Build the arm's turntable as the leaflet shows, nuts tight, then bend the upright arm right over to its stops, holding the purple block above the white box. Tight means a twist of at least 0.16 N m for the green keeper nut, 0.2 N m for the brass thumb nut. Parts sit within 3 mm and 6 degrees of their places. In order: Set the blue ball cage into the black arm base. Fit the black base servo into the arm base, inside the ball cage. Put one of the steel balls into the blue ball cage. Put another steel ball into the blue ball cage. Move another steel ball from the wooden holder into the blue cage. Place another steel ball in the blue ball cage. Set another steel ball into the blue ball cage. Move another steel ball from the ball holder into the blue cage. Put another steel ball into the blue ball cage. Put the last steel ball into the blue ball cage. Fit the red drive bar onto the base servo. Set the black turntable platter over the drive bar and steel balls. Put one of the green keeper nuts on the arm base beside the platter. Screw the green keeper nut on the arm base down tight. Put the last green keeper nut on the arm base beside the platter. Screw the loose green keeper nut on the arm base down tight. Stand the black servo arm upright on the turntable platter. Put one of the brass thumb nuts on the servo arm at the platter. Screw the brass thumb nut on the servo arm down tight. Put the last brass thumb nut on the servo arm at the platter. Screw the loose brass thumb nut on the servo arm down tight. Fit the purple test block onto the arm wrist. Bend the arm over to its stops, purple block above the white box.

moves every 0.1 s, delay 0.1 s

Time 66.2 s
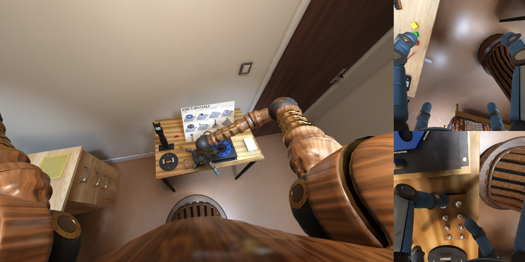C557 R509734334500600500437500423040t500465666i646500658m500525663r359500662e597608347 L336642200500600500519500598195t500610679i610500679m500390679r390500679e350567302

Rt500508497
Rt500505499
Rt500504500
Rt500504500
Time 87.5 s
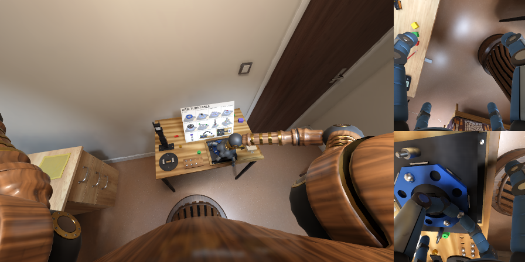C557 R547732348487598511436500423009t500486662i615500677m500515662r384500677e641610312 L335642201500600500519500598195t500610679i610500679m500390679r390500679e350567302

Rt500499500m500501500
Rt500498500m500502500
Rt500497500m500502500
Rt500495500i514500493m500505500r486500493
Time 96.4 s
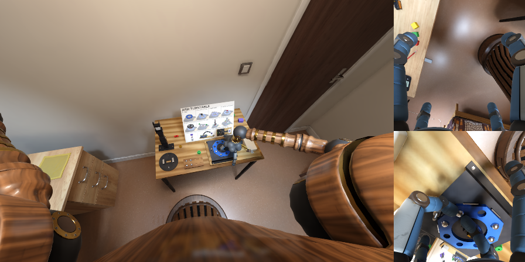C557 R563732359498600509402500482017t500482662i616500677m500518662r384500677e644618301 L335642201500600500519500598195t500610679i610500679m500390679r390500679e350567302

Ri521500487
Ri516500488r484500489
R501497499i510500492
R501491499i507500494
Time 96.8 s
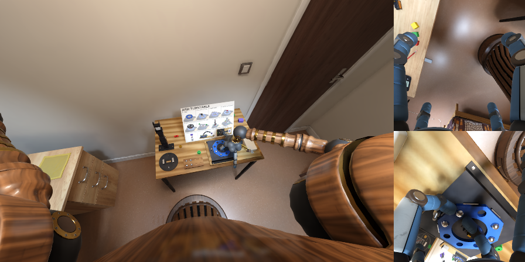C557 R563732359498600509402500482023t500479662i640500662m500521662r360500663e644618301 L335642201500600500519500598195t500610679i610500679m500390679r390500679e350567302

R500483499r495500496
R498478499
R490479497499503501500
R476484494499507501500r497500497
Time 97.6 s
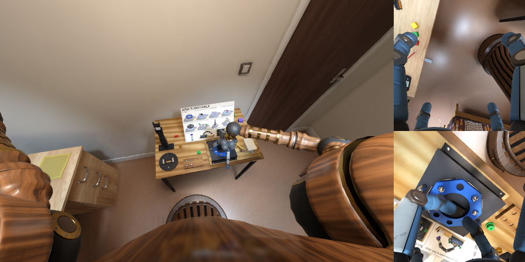C557 R547721355499600506400499497023t500479662i645500658m500521662r356500660e638622305 L335642201500600500519500598195t500610679i610500679m500390679r390500679e350567302

R442505485498515500500
R442507485498515500500
R443508485498515500500
R443509485499515500500
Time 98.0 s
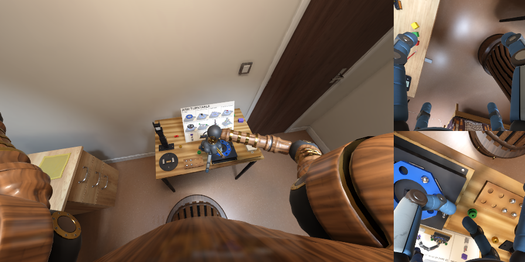C557 R518724348499600502403499524023t500479662i645500658m500521662r357500660e613642311 L335642200500600500519500598195t500610679i610500679m500390679r390500679e350567302

R445511485499515501500
R449514486499514501500
R460515489500510500500
R475516493500506500500
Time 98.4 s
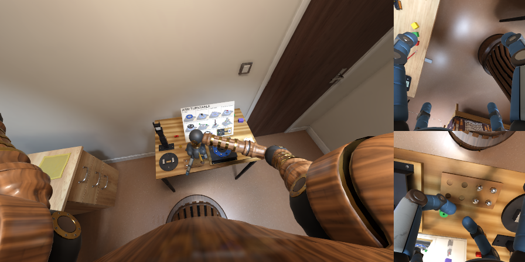C557 R495729342500600499411500545023t500479662i645500658m500521662r357500660e592653310 L336642201500600500519500598195t500610679i610500679m500390679r390500679e351567302

R488512497501504501500
R497505499
hold
hold
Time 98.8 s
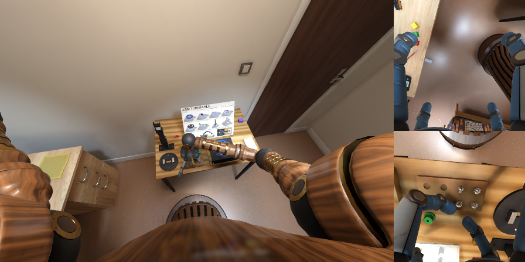C557 R490734341500600500413500549023t500479662i645500658m500521662r357500660e589655309 L336642201500600500519500598195t500610679i610500679m500390679r390500679e351567302

hold
R500511499
R500522499500499500500
R501523499
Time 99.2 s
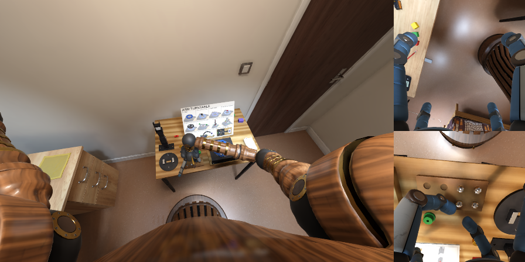C557 R490736341500600500413500549023t500479662i645500658m500521662r357500660e589656308 L336642201500600500519500598195t500610679i610500679m500390679r390500679e351567302

R501518500
R501510500
hold
Rm500501501
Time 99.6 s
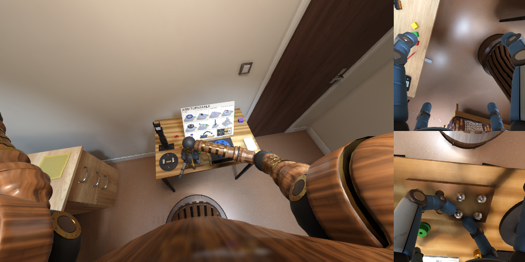C557 R490744341500600500413500548023t500479662i645500658m500521662r357500660e587657307 L336642201500600500519500598195t500610679i610500679m500390679r390500679e351567302

Rt500499501
Rt500502501m500498501
Rt500504501m500496501
R502500499t500505500m500495500
Rt500505500m500495500
Rt500505500m500495500
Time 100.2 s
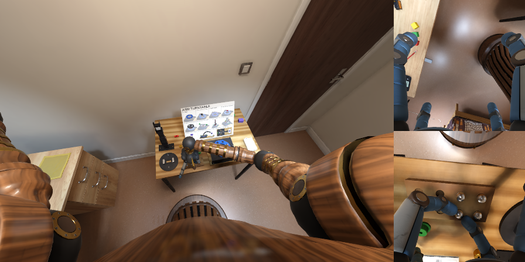C557 R490744341500600500413500548014t500483663i645500658m500517663r357500660e588657307 L336642201500600500519500598195t500610679i610500679m500390679r390500679e351567302

Rt500500501m500498500
Rt500501498i499500501m500497497r498500498
Rt500503496i494500505m500493494r502500501
Rt500506495i492500506m500491493r506500505
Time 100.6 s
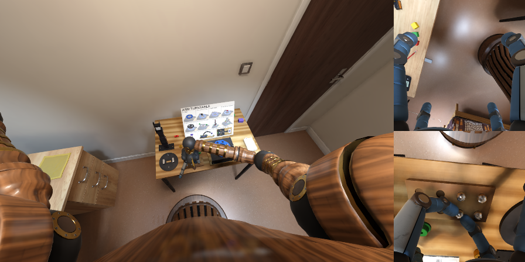C557 R490743341500600500413500548011t500485663i645500658m500516663r357500660e588657307 L336642201500600500519500598195t500610679i610500679m500390679r390500679e351567302

Ri492500506r508500506
Ri492500506m500492495r506500504
Rt500505497i492500505r504500503
Ri492500505r501500500
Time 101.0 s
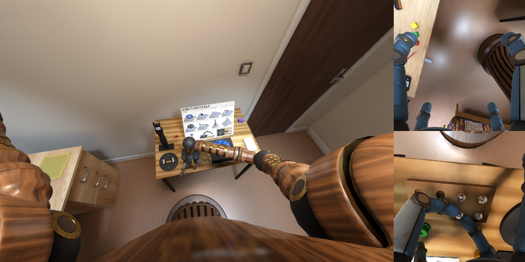C557 R490744341500600500413500548009t500486662i635500666m500514662r371500671e588657307 L336642201500600500519500598195t500610679i610500679m500390679r390500679e351567302

R501498499i492500505r499500499
R501494499i492500505
R501488500i492500505r505500503
R502480501i491500504
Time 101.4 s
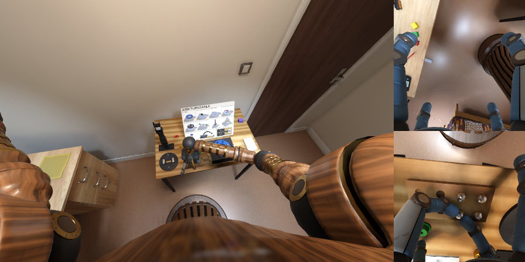C557 R490742341500600500412500548009t500486662i625500673m500514662r371500671e588657307 L336642201500600500519500598195t500610679i610500679m500390679r390500679e351567302

R505474502
R512471506499502500500i495500502r503500501e511491507
R520471511499503501500
R532474519499503501500r503500501
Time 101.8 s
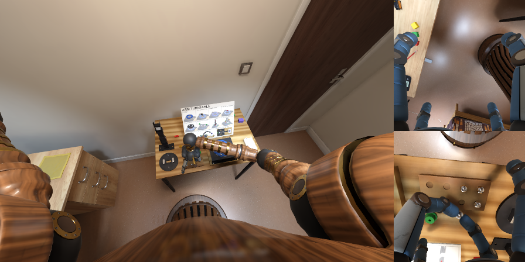C557 R493731343499600500413500550009t500486662i617500676m500514662r377500674e594653309 L336642201500600500519500598195t500610679i610500679m500390679r390500679e351567302

R540479523498503501500i499500501r505500502
R546484527497504501500
R548489529497505501500t500506496r505500502
R549492530498505501500
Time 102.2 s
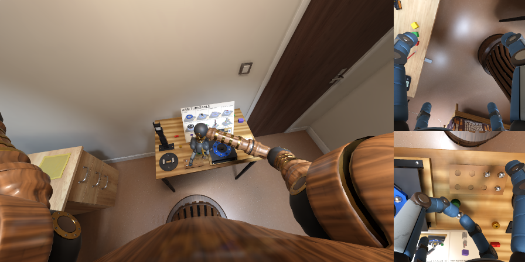C557 R511723354497600497416499555009t500486662i616500677m500514662r382500676e607648307 L336642201500600500519500598195t500610679i610500679m500390679r390500679e350567302

R549494529498505501500
R549497529498505501500e523487498
R547501528498505501500e519487500
R539505523499504500500
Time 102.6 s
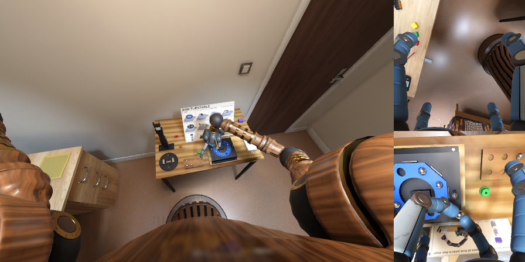C557 R532721367495600494421499561009t500486662i616500677m500515662r384500677e617643305 L336642200500600500519500598195t500610679i610500679m500390679r390500679e350567302

R529510517499503500500
R517516509
R507520503
R502519499
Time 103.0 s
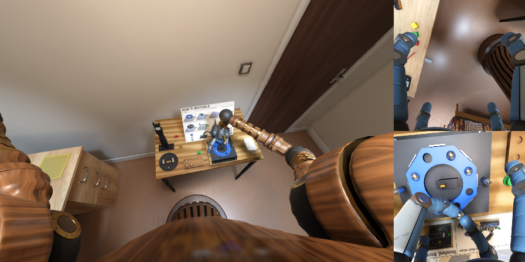C557 R542725373494600493423500564009t500486662i615500677m500515662r384500677e618643304 L335642200500600500519500598195t500610679i610500679m500390679r390500679e350567302

R501514499
R501507499
hold
hold
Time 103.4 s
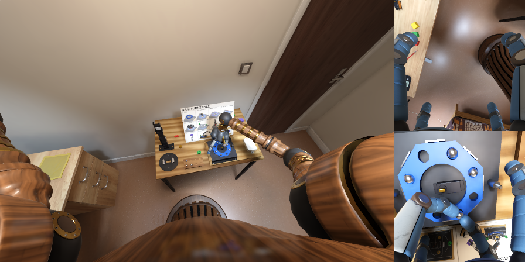C557 R542732373495600493423500564009t500486662i615500677m500515662r384500677e617644303 L335642200500600500519500598195t500610679i610500679m500390679r390500679e350567302

Rt500504497m500494496
Rt500501499m500498499
Rt500499500m500501500
Rt500499500m500501500
Rt500498500m500502500
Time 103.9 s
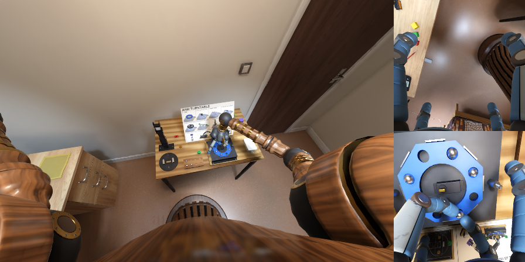C557 R542732373495600493423500564011t500485662i615500677m500516662r384500677e617644303 L335642200500600500519500598195t500610679i610500679m500390679r390500679e350567302

Rt500497500i504500498m500503500r496500498
Rt500495500i516500491m500505500r485500492
Rt500495500i520500489r480500488
Ri520500488r480500488
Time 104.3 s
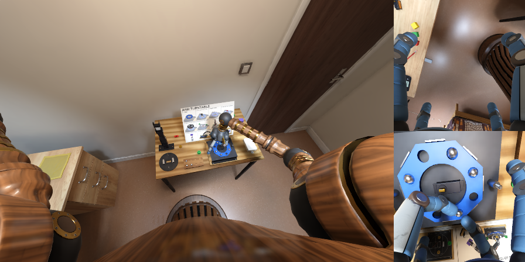C557 R542732373495600493423500564019t500481662i625500672m500519662r375500672e617644303 L335642200500600500519500598195t500610679i610500679m500390679r390500679e350567302

Rt500499501i515500489m500502501r484500489
R501499499i510500492r490500492
R501494499
R501487499i503500497r497500497
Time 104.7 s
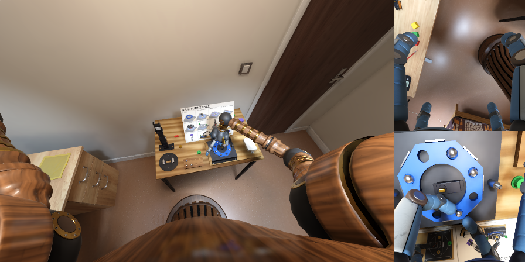C557 R542731373495600493423500564023t500479663i644500659m500522663r357500660e617644303 L335642200500600500519500598195t500610679i610500679m500390679r390500679e350567302

R500479498500501500500r497500497
R497475496500503500500i501500499r497500497
R486478488500511499500r497500497e497503499
R475484478500520498500i505500496r497500497e488513494
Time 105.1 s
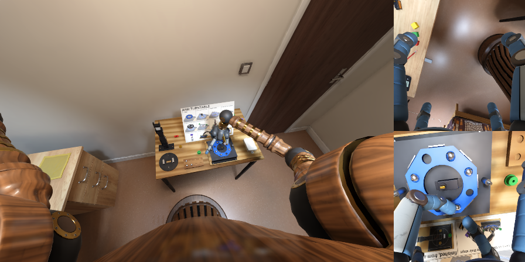C557 R541722372494600494426500567024t500479663i643500661m500522663r359500662e618644303 L335642200500600500519500598195t500610679i610500679m500390679r390500679e350567302

R465490469500527497500r497500497e478523488
R459493465500532497500i502500498r497500497e469529483
R457496464500534497500r494500494e463531480
R457499464500534497500e460530478
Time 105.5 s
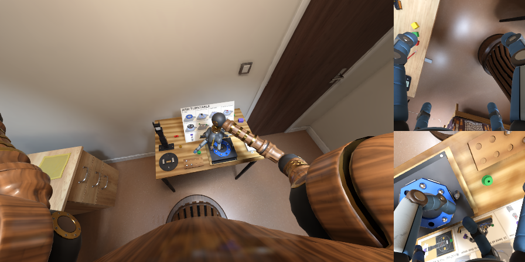C557 R525718359496600496461502592024t500479663i646500657m500522663r361500664e606655295 L335642200500600500519500598195t500610679i610500679m500390679r390500679e350567302

R457502463500533498500
R458504463501533498500
R460508464501533498500
R461513466501531498500
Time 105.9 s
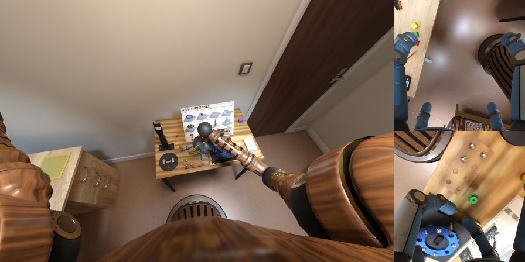C557 R508719345498600498506502600024t500479663i646500657m500522663r360500663e593665286 L336642201500600500519500598195t500610679i610500679m500390679r390500679e351567302

R467521472501526498500
R476526478501519499500
R486526486501511500500
R494522493501505500500
